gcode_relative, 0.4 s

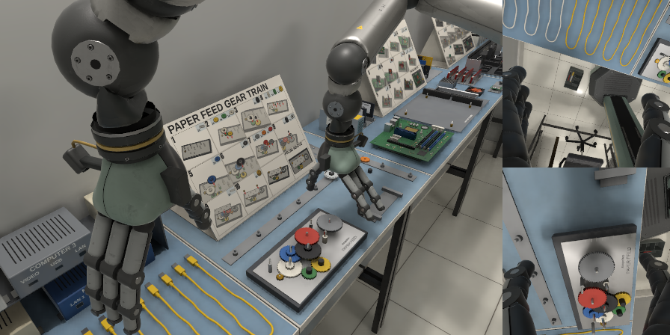R 419 -135 894, -2 1 -100, -96 28 2, 124, tips 0 -72 145, 23 101 130, 0 70 147, -23 102 129. L 474 341 1120, 0 0 -100, 0 -100 0, 126, tips 0 76 145, 23 -74 147, 0 -74 147, -23 -74 147. Base. Camera 233 533 1426, 44 -71 -55, -87 -49 -5

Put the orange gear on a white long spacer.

T1 G91 G1 X2.5 Y-33.1 Z-0.9 A0.1 B-0.3 C-2.5 S94.7
T1 M100 (thumb) 0.0 10.7 0.3
T1 M100 (middle) 0.0 -14.3 0.3
